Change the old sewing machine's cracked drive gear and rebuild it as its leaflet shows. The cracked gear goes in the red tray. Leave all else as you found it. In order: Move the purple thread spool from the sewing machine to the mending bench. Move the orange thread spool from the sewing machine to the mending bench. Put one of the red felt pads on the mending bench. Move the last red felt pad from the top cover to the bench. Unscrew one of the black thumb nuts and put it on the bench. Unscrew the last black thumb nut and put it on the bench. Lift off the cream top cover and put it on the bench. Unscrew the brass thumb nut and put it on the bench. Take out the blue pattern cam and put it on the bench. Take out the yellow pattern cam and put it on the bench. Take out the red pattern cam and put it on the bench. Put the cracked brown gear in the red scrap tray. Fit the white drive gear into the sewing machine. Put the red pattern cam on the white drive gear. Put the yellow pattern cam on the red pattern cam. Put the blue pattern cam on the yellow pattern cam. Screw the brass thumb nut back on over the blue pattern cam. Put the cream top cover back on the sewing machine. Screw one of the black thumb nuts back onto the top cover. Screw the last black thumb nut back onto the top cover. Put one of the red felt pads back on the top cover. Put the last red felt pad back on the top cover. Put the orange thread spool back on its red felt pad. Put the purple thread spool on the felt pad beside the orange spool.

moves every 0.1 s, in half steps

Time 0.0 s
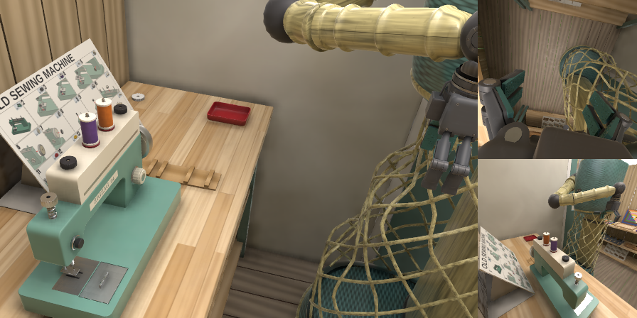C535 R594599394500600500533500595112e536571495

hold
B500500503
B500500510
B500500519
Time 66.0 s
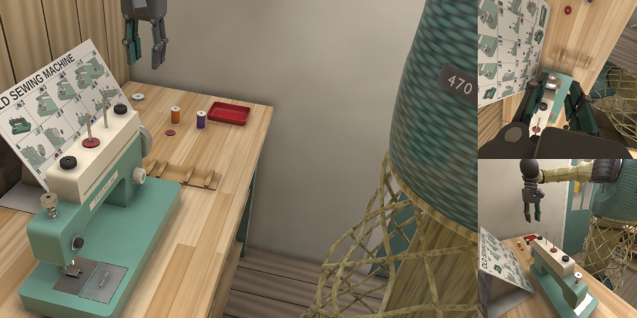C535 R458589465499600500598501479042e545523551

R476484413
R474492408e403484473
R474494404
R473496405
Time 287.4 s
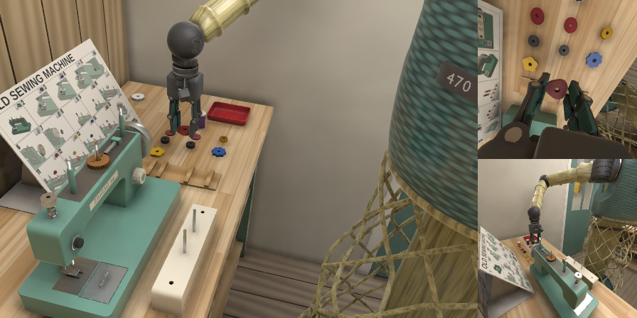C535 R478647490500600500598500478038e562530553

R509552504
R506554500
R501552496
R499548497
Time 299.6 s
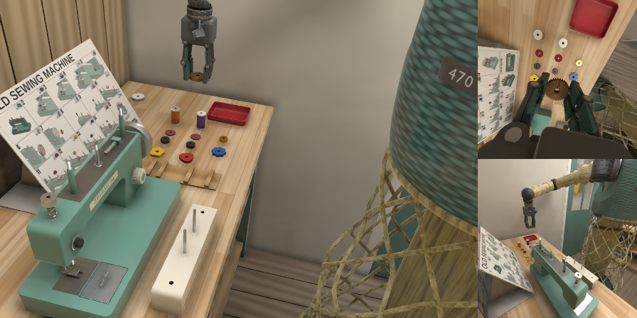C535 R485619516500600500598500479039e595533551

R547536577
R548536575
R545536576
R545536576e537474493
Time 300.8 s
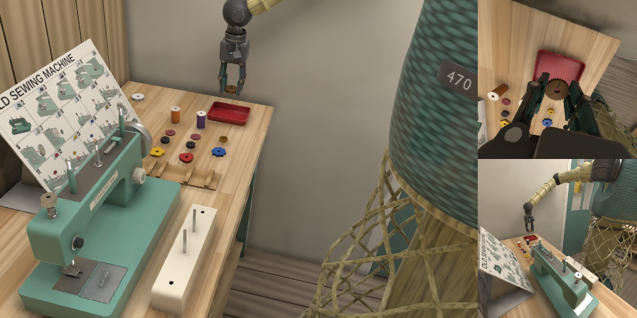C535 R508646555500600500598500479039e606518549

R502552505
R499552502
R498548499
R500538500
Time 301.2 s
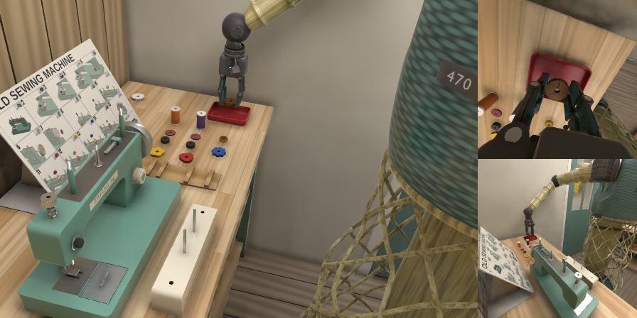C535 R508658555500600500598500479039e602524550

R499526497
R501512496
R501502496
hold
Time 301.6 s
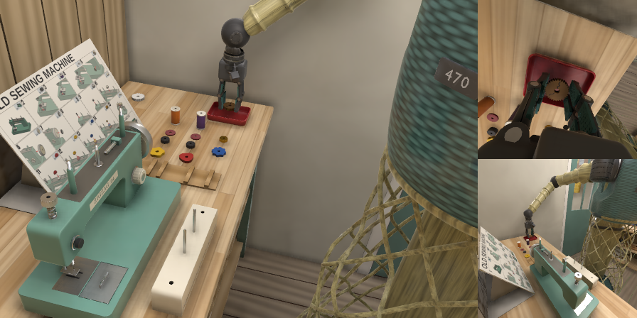C535 R508661556500600500598500479039e600526550

hold
hold
hold
R501496496
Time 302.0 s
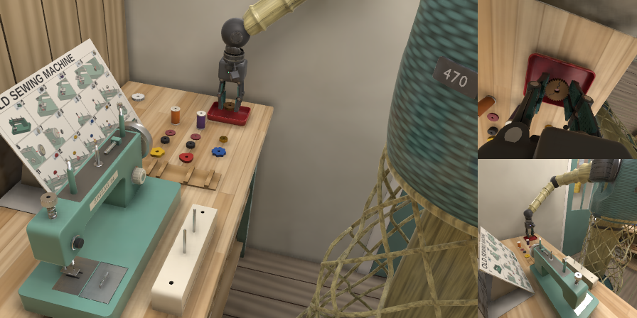C535 R508661555500600500598500479039e601525550

hold
R501498496
hold
hold
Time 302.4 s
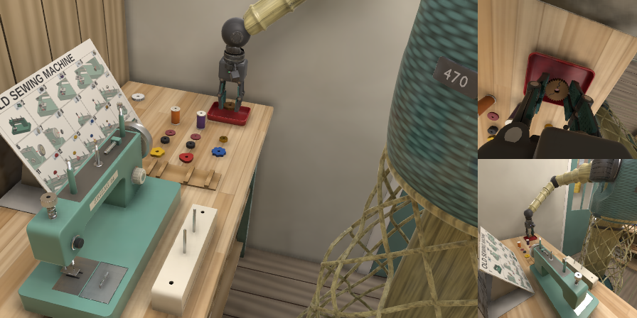C535 R508660555500600500598500479039e601525550

hold
R501508498
R501516498
R500518500
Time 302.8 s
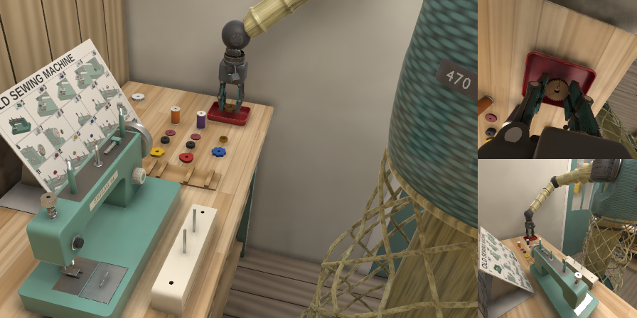C535 R508663555500600500598500479039e600526550

R501518498
R501518498
R498518499
R501516498e499516497
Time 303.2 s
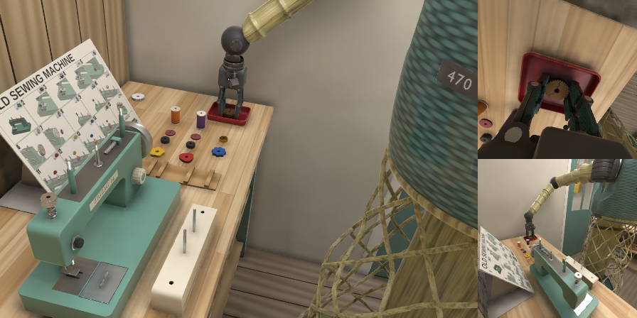C535 R508667555500600500598500479039e598529551

R501512496
hold
R501500496
R501498496
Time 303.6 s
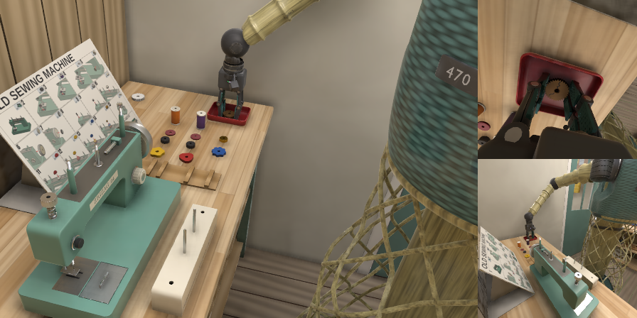C535 R508668555500600500598500479039e598530550

hold
R501498496500502500516
hold
hold
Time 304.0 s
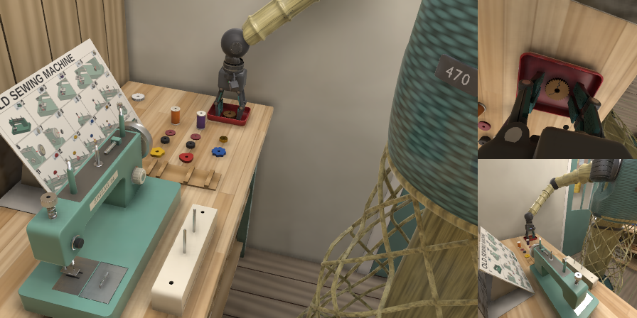C535 R508668554500600500598500478055e598530550

hold
hold
hold
hold
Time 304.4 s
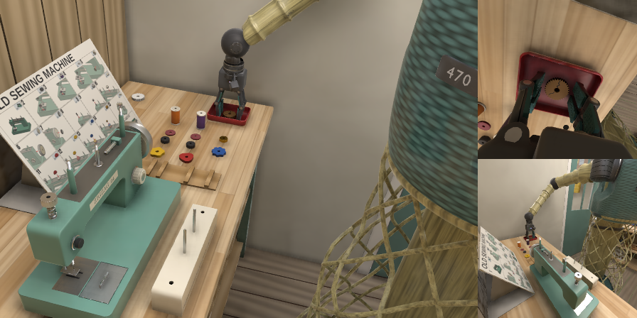C535 R508668554500600500598500478056e598530550

R500500500
R499502502
hold
hold
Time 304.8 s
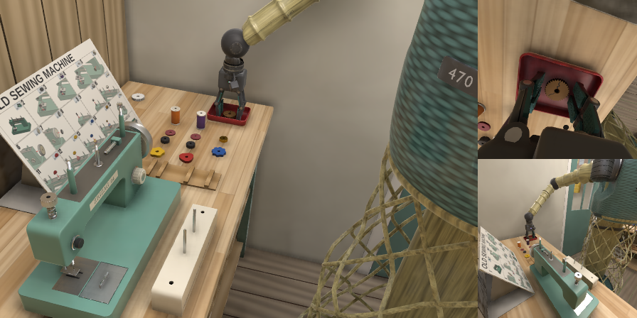C535 R508668554500600500598500478056e598530550

hold
R500484500
R500466500
R503454499
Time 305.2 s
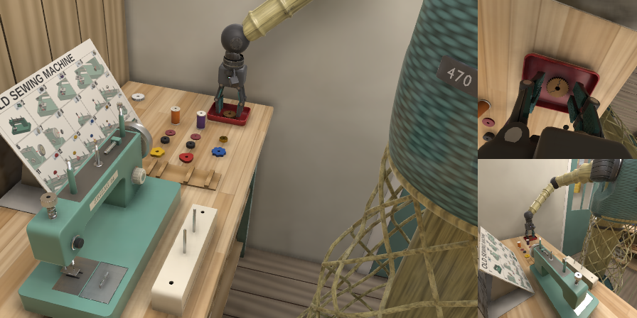C535 R508664555500600500598500478056e599528550

R501448496
R499444497
R490446498
R473458502
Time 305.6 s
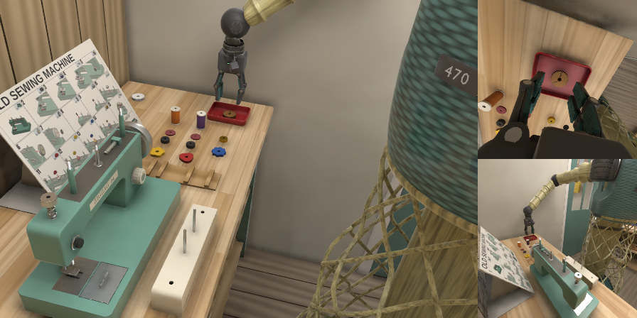C535 R506653555500600500598500478056e602521550

R453472509500500500504
R436486515e449518510
R422496519500500500496
R418500522
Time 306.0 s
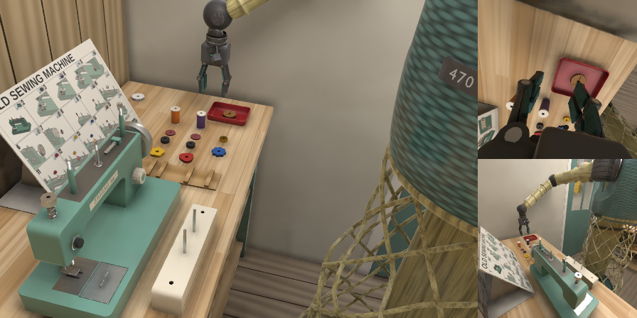C535 R491649558500600500598500478056e592524552

R416502523
R417504521
R419500520
R422498519
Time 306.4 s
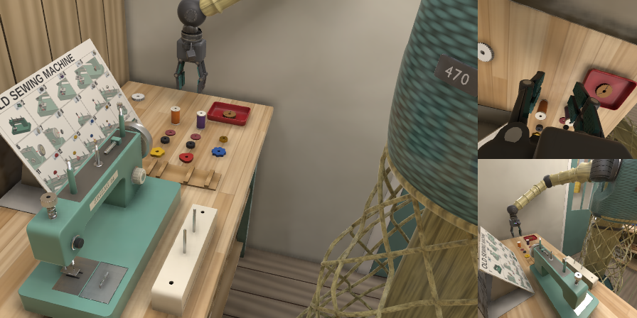C535 R472651564500600499598499478056e576527553

R425496516
R423494515502500501505
R421492516
R419490513
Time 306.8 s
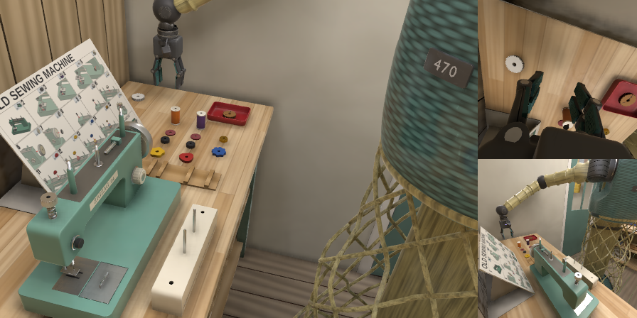C535 R453652570501600499598499478061e560529553

R423490510
R427488506
R436490498500498500500
R451500489498498499503
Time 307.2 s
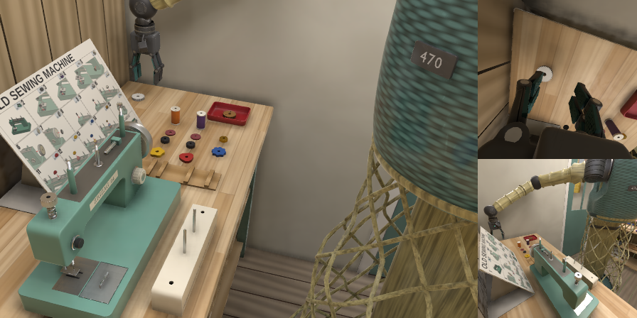C535 R436652575501600499598499479062e546529551

R440488483499498504503
R419464483503494514494
R383430486512486524500
R373418463515478527500
